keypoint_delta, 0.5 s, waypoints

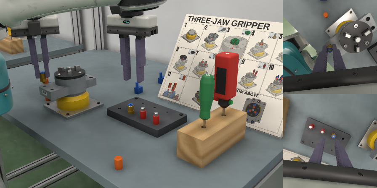R -29 276 832, 0 100 -1, -86 1 51, 31. L -305 284 909, 0 100 0, 97 0 24, 16. Base. Camera 414, -1 37 93, 100 3 0

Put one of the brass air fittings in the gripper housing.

R486565508502500503498500497 L500500500485499497516499504 B500500500
